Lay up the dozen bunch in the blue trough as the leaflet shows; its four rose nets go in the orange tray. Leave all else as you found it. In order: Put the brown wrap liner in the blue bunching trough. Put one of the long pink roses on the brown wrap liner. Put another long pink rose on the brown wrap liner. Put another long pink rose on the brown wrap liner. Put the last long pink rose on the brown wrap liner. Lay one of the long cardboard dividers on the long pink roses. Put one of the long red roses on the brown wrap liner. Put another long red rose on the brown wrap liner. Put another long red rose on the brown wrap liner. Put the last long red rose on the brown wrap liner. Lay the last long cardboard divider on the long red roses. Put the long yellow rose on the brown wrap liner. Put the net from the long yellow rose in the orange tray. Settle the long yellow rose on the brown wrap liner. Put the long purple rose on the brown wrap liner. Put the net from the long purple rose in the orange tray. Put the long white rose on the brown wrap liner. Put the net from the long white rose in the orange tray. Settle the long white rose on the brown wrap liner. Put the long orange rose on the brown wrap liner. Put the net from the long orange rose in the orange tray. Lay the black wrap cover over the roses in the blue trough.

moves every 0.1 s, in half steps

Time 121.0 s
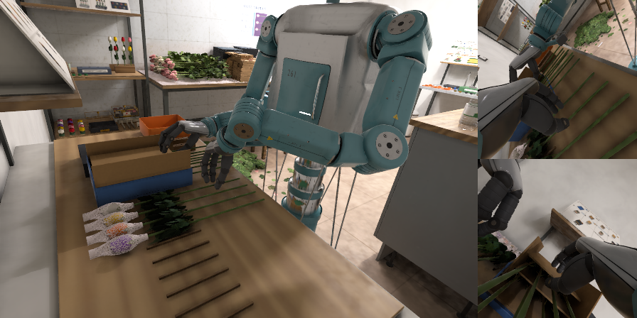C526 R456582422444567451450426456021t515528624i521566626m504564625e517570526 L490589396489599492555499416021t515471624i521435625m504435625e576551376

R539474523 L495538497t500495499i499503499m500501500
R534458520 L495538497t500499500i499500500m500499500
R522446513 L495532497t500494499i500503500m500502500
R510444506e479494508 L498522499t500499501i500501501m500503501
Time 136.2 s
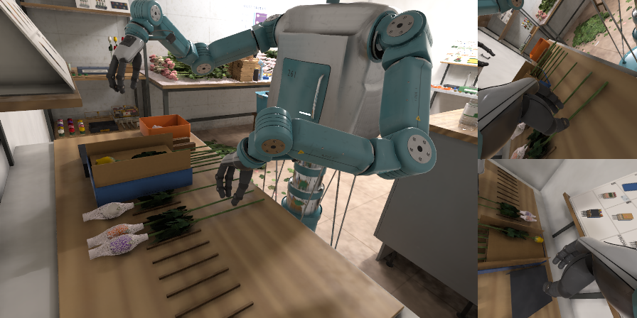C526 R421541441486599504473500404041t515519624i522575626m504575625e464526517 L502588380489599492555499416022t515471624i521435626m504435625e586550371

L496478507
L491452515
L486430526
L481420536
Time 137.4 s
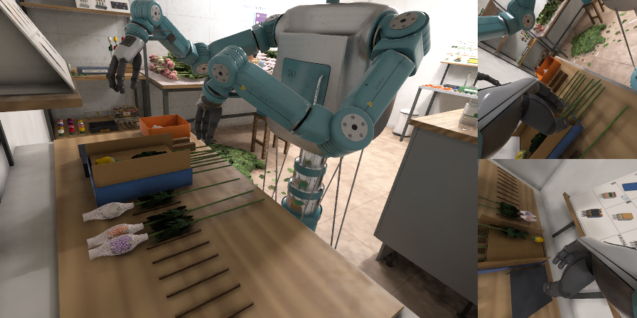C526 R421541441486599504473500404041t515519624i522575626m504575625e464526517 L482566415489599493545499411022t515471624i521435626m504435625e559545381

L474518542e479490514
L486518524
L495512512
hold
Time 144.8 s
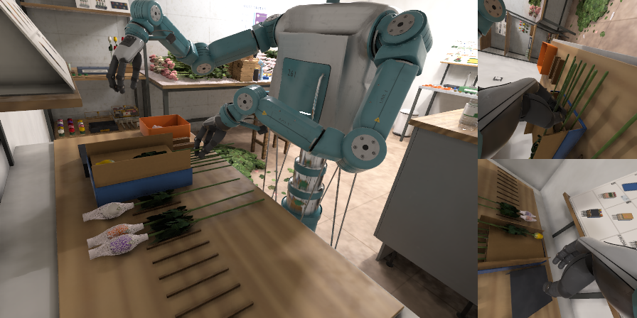C526 R421541441486599504473500404041t515519624i522575626m504575625e464526517 L479581421459587474553500415000t512457623i521452625m504449624e572556385

Li500506498
Li499508497
L500502500
L497504505t503497498i500500499m500498499
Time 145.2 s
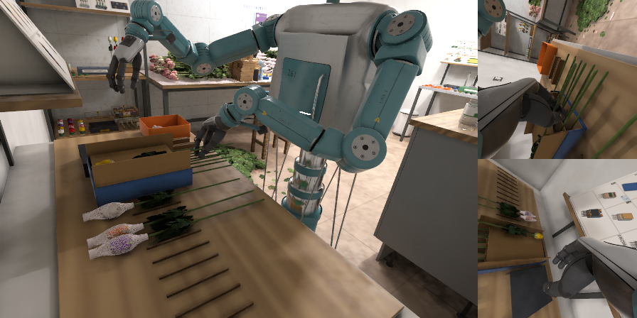C526 R421541441486599504473500404041t515519624i522575626m504575625e464526517 L479581421459587474553500415000t512457623i521452625m504449625e572556385

L496506507t503506500i501491500m500492500
Lt503512501i500488500m500490500
Li500487500m500491501
hold
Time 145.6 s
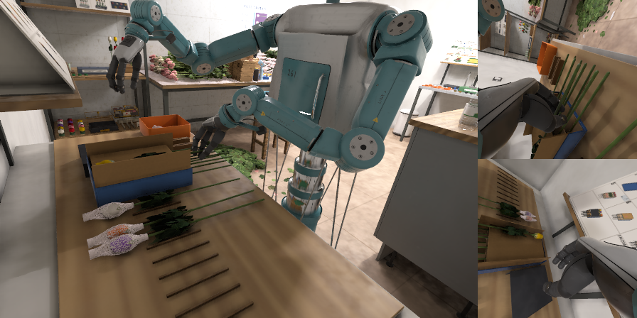C526 R421541441486599504473500404041t515519624i522575626m504575625e464526517 L478582422459587474553500415011t515466624i521442625m504439625e572556386

hold
L499476498
L502452493499500498500t500501500
L513444470504498493500m500499500e492482477
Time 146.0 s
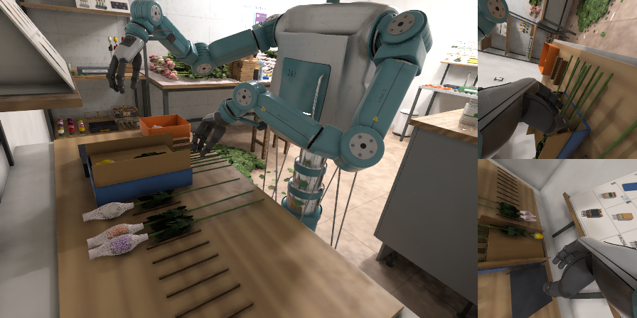C526 R421541441486599504473500404041t515519624i522575626m504575625e464526517 L478577422459587474553499415017t515469624i521437625m504437625e570555385

L526454441509498485500t500501500i500499500e505478464
L541476419511500480500t500501500e523478453
L548498409515500477500t500502500i500498500m500499500
L551512402514498476500i500499500m500499500
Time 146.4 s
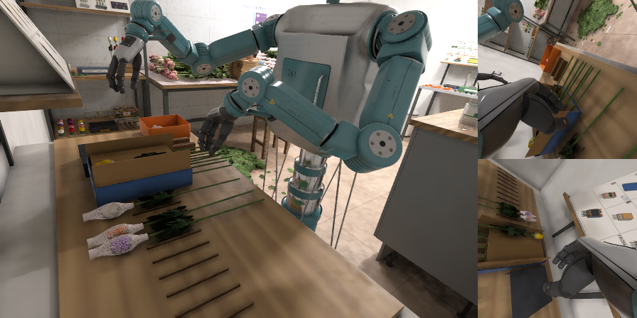C526 R421541441486599504473500404041t515519624i522575626m504575625e464526517 L485571409469593480554499416018t515470624i521436625m504437625e575551376

L548516400514498476500i500499500m500498500
L547524403513498478500
L545536412512498482500
L537554435507500488500
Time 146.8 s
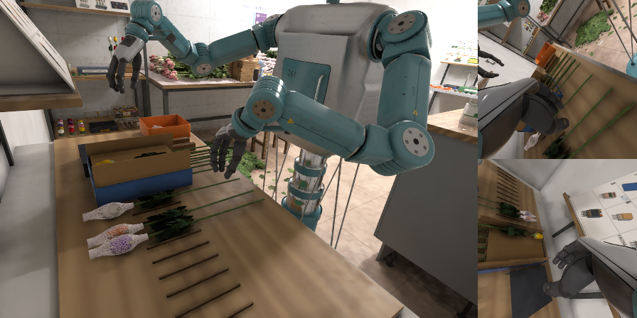C526 R421541441486599504473500404041t515519624i522575626m504575625e464526517 L498577387486599491555500416021t515471624i521435625m504435625e583547368

L524564457502500493500
L512554476
L507536486
L502518493
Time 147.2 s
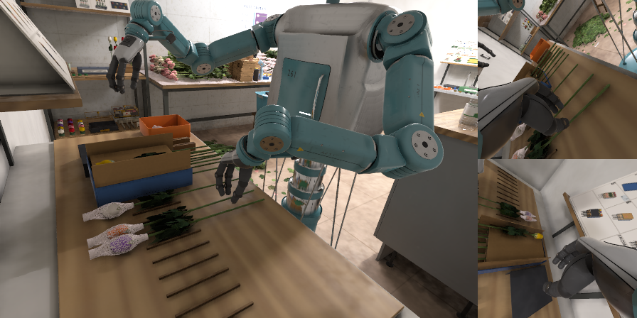C526 R421541441486599504473500404041t515519624i522575626m504575625e464526517 L502588380489599492555499416021t515471624i521435625m504435625e587548368

hold
hold
hold
L495522497m500501500
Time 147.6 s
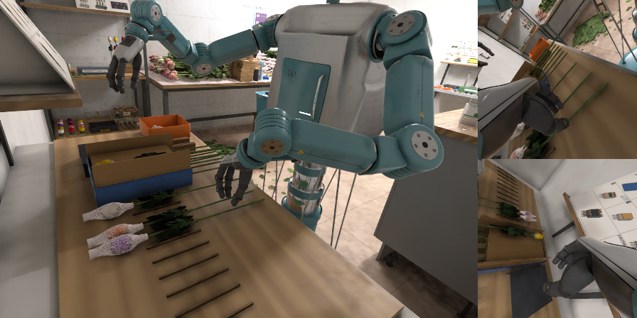C526 R421541441486599504473500404041t515519624i522575626m504575625e464526517 L502589380489599492555499416021t515471624i521435625m504435625e587548368

L492542494502500501500t500498500i500502500m500502500
L492542494t500496499i500503499m500501500
L493530496t500499500i500502500m500501500
L495518497t500497500i500505500m500504500
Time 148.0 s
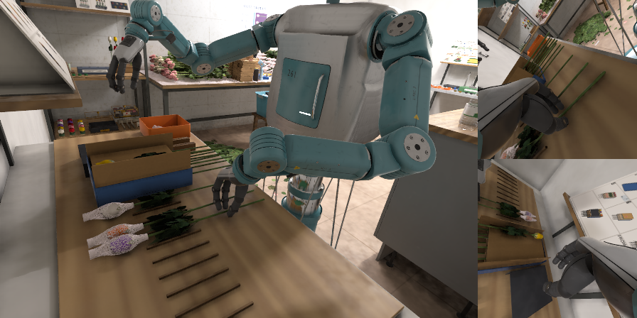C526 R421541441486599504473500404041t515519624i522575626m504575625e464526517 L500597379488599493555501416017t515469624i521438625m504436625e586550371

L500508500i500504500
L502504499t500497500i500505500m500505500
L502502499t500497500i500505500m500505500
Lt500497500i500505500m500505500
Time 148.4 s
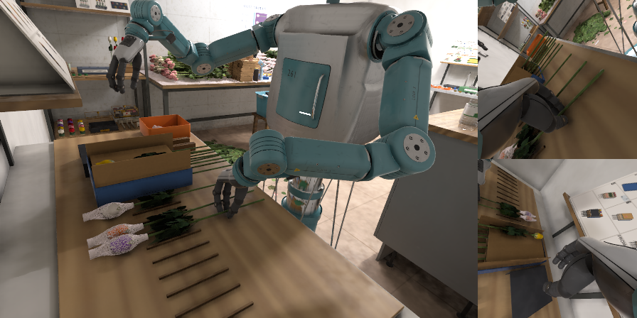C526 R421541441486599504473500404041t515519624i522575626m504575625e464526517 L500598379488599493555500416008t515466624i521444626m504442625e586550371

Lt500497500i500505500m500505500
Lt500497500i500505500m500505500
Lt500497500m500505500
L500498500t500496499i500503498m500501499
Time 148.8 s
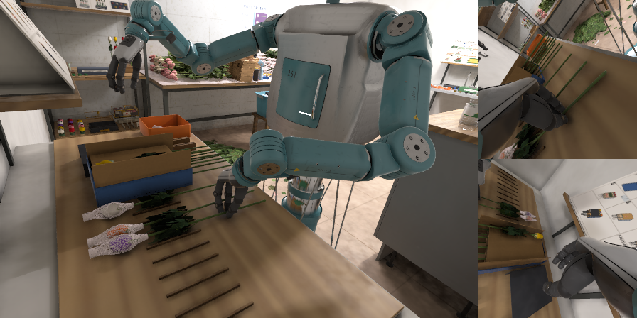C526 R421541441486599504473500404041t515519624i522575626m504575625e464526517 L500598379488599493555500416002t515464625i521448626m504447626e586550371

L501484502495500505500t501488496i499507497m500502498
L503464505489500513500t502481493i499510495m501504497
L503446505485500523500t502482493i499511495m501505497
L501436504482502527500i499512495m501507497
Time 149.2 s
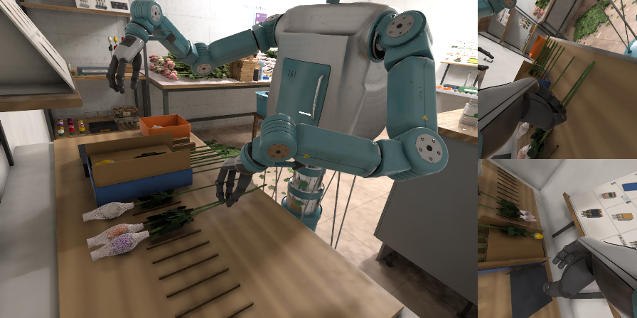C526 R421541441486599504473500404041t515519624i522575626m504575625e464526517 L500589379477596484555499416000t516459623i521451624m505446625e591550369

L496434499481502532500t501488495i499508497
L493438498480500532500t502493498i499506498m500502500
L491444496480500532500
L489448499480502532500t502492497i498508497m499502499
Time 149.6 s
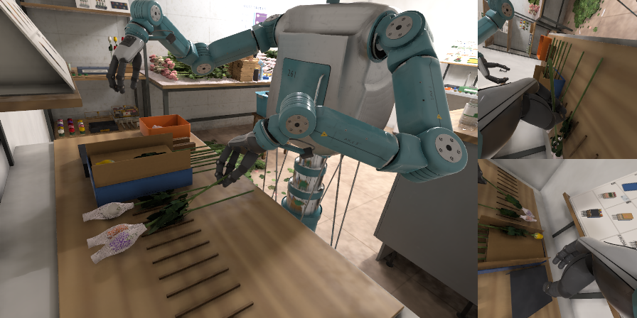C526 R421541441486599504473500404041t515519624i522575626m504575625e464526517 L498576378455584470554499416000t514458623i522451625m505450624e598549368

L492450500480502532500t502490497
L497452505480502532500
L502454524481500532500i499509496e531514517
L500456546485500529500m501503499e518526528
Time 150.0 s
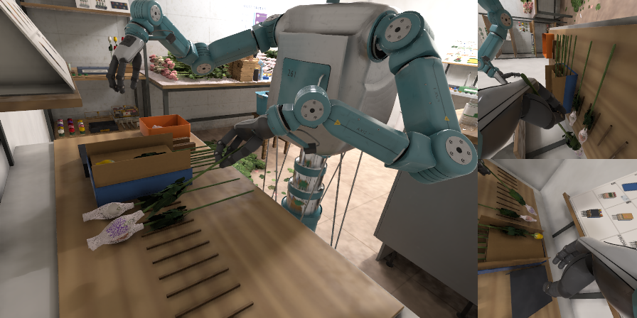C526 R421541441486599504473500404041t515519624i522575626m504575625e464526517 L497565381438567460554499416000t514458623i521451625m504450624e604550369

L487462570489500520500t502496499i500506498m501501500e485534537
L471468584491500513500e453538543
L462468593494502510500e436536548
L466466592496508507500t502494498e435526542
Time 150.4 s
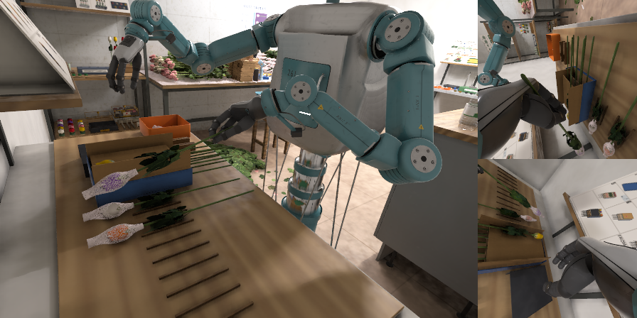C526 R421541441486599504473500404041t515519624i522575626m504575625e464526517 L491558396432559456554499416000t514459623i521451625m505450624e597557378

L481468575497520505500i499505498e453506517
L492474558499532504500
L502478541499538504500t502493498i499506498
L508482529501538504500
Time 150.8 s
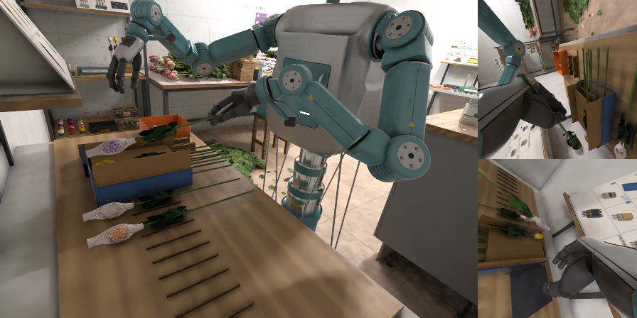C526 R421541441486599504473500404041t515519624i522575626m504575625e464526517 L488552411421555472533499405000t514458623i521450625m505450624e590556377

L510486522501538502500t502491497i499508497m500503499
L511486520501540502500t502489496i499509496
L511486518501540502500t503487495i499510496m500504498
L510488516500538500500t503486494i498511495m500504498
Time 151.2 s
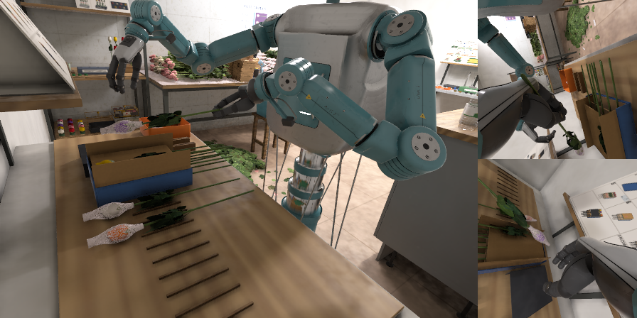C526 R421541441486599504473500404041t515519624i522575626m504575625e464526517 L490549416416554496505500400000t514458623i522452625m504450624e589549369

L511488518500538500500t503488495i498509496e484482486
L511488518501538502500t502493498i499507497m500502499
L508490516501534502500t503494499i501506498
L507492513501528502500
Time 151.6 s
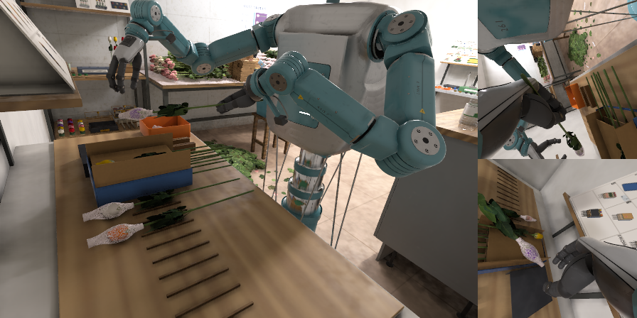C526 R421541441486599504473500404041t515519624i522575626m504575625e464526517 L492546420417554518479500402000t514458624i522451625m504450624e586546367

L504494509500520500500t503493498
L502496506500512500500i499507497m500503499
L501498504t502492497
hold
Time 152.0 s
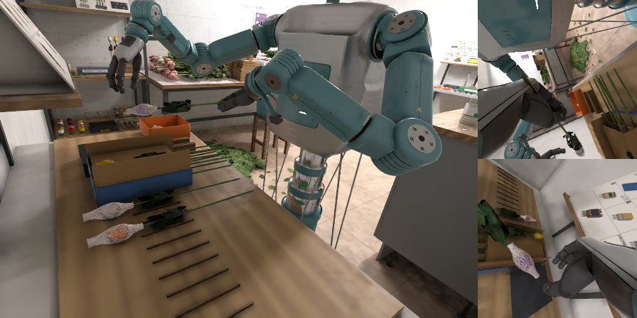C526 R421541441486599504473500404041t515519624i522575626m504575625e464526517 L493546422419553524471500404000t514458624i522452625m504451625e584545367

hold
hold
hold
R505522495500498500500
R509544487499496498500t500502500i499498500m500498500
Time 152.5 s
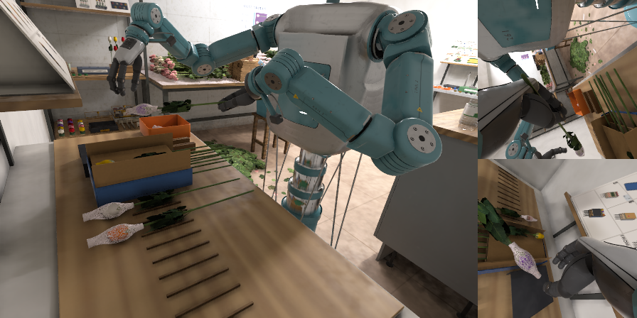C526 R422544440487599504474500404041t515519624i522575626m504575625e464527517 L493546422419553524471500404000t514458624i522452625m504451625e584545367

R512562484499496498500t501505500i499497500
R513566486t500503500
R513554493499498498500t500502500i500498500
R509534496m500498500
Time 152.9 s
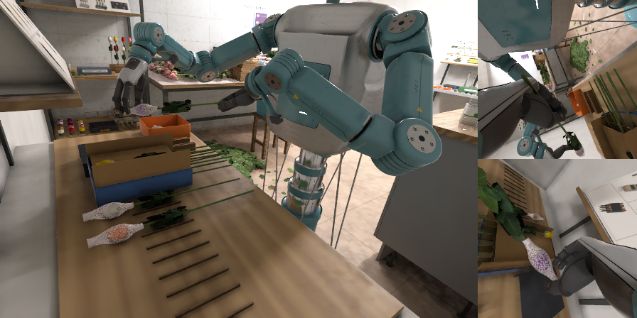C526 R424555438488599504475500403035t515522624i521572626m504573625e467533517 L493546422419554524471500404000t514458624i522452625m504451625e584545367

R504518499
R502506499
hold
Rt500503500i500497500m500497500
Rt500505500i500494500m500495500
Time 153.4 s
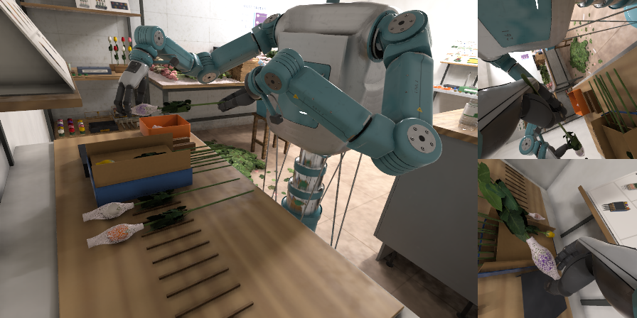C526 R425557438488599503475500403033t515523624i521571626m504571625e468534518 L493546422419553524471500404000t514458624i522452625m504451625e584545367

Rt500505500m500495500
Rt500505500i500494500m500495500
Rt500505500i500494500m500495500
Rt500504500i500494500m500495500
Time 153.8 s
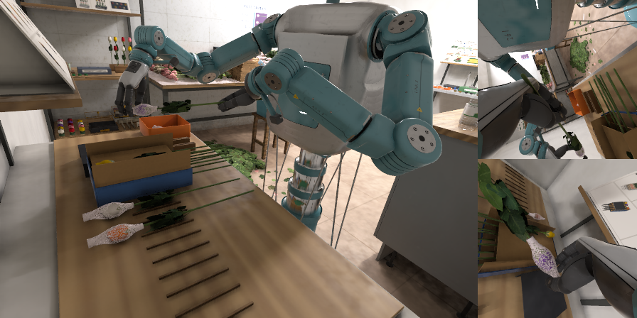C526 R425557438488599503475500403020t515529625i521564626m504565625e468534518 L493546422419553524472500404000t514458624i522452625m504451625e584545367

Rt500499500i500499500m500495500
Rt500499500m500495500
Rm500495500
Rt500503499i500497499m500500499
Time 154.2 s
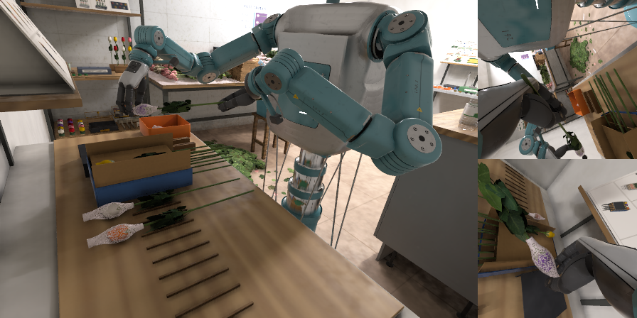C526 R425557438488599503475500403019t515527625i521563626m504559626e468534518 L493546422419554524471500404000t514458624i522452625m504451625e584545367

Rt500508498i500495499m500500499
Rt501512497i500493498m500499499
Ri500493498m500497499
R500502500
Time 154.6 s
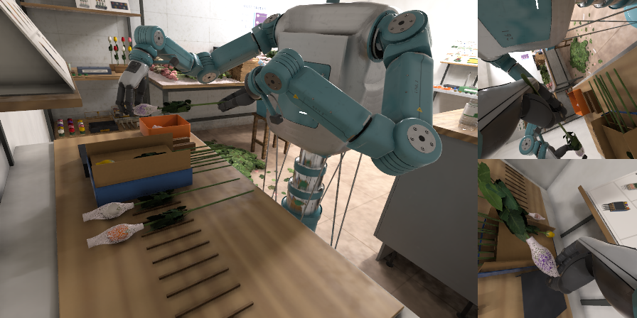C526 R425557438488599503475500403016t515529624i521562626m504560625e468534518 L493546422419554524471500404000t514458624i522452625m504451625e584545367

R502506499
R502512499i499493498
R502516499t501511498
R500514500i499492498m501497499
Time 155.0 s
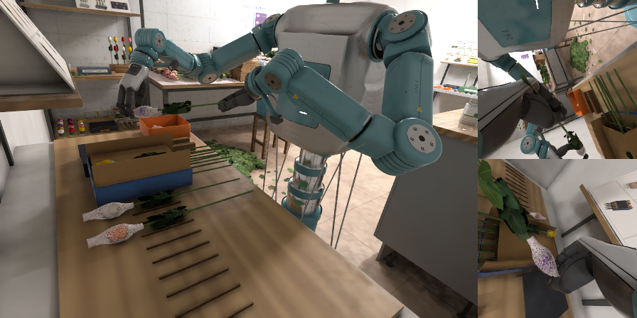C526 R425559438488599503475500403016t515530624i521561626m504560625e469535518 L493546422419554524472500404000t514458624i522452625m504451625e584545367

R486506504t501511497
R471500508
R452496513
R436496517
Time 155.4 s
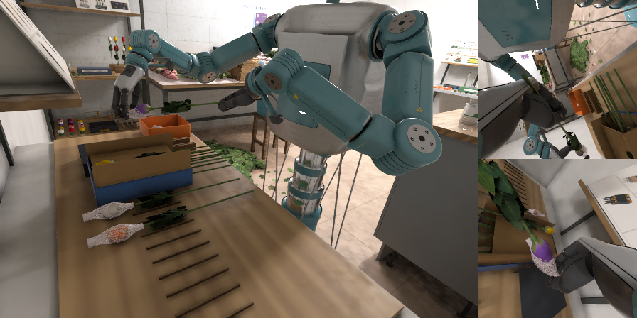C526 R421560439488599504475500403016t515530624i521562626m505560625e468533517 L493546422419553524471500404000t514458624i522452625m504451625e584545367

R434502517
R440508516
R454510514
R470506510
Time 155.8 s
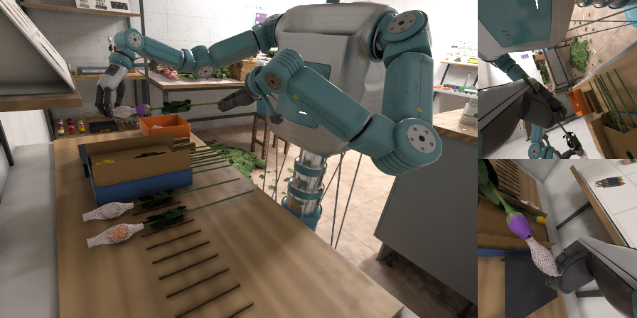C526 R407561442488599503476501403016t515530624i521561626m505560625e465528513 L493546422419554524472500404000t514458624i522452625m504451625e584545367

R485502506
hold
hold
hold
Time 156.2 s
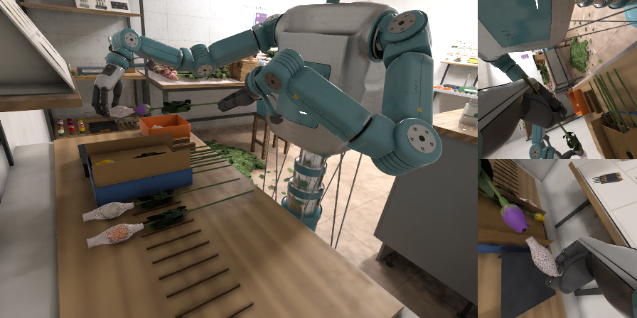C526 R405561443488599503475500403016t515530624i521561626m505560625e465527513 L493546422419553524471500404000t514458624i522452625m504451625e584545367

R508504521501508504500 L493502504500494500500
R514508546503516505500 L486504508500484500500
R523512572503522505500 L479508516499476498500
R529514587504528507500 L474510517499470498500
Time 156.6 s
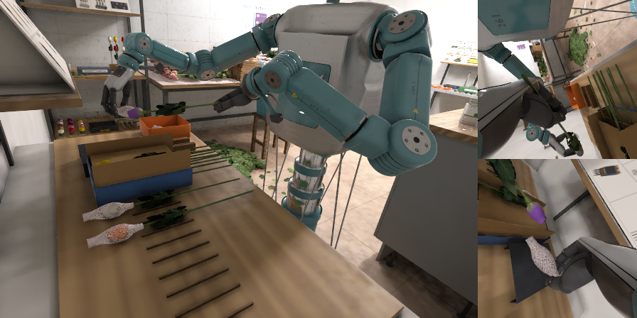C526 R408563452485599506466501406016t515530624i521561626m505560625e467532523 L490547423417554515482500402000t514458624i522452625m504451625e583546368

R533516595506532509500 L472510520500466500500
R534516599506532509500 L472510520500464500500t502491497i498508497
R532516599506532507500 L471512522500464500500t503489496i498509496m501504498
R532514599508532506500 L471512522500464500500t503487495i498510496
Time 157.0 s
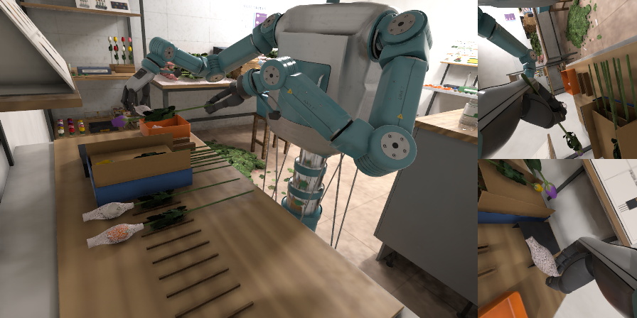C526 R414566473481597514444501417016t515530624i521561626m505560625e474537545 L484549426417555494507500400000t514458624i522452625m504451625e579551374

R532514597508532508500 L470510518500464500500t503485494i498511495m500505498
R530514598506532509500 L467510517499464498500t503483493i498513494m500506497
R530516598506532509500 L468510519499464498500t504483493
R529518596508532506500 L470510518500466500500e469518556
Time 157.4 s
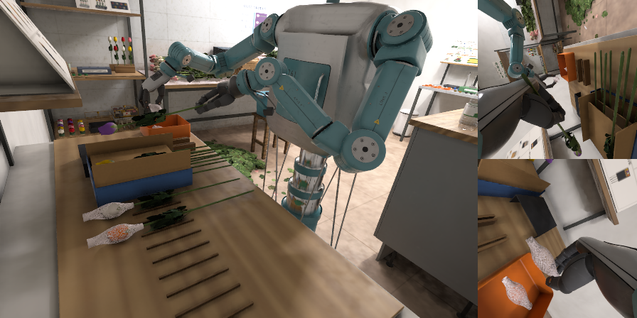C526 R420569495479595524426500432016t515530624i521561626m505560625e482535563 L477551430422556473533500406000t512458623i518452625m504451625e573557387

R527534588505526505500 L475508517500470500500t506482493e473508538
R524554576505520505500 L478508512500476500500
R518574559 L484506508500482500500t506485494i502512495m501505497
R514586544502504501500 L489504507500488500500t505491497i503508497m500503499
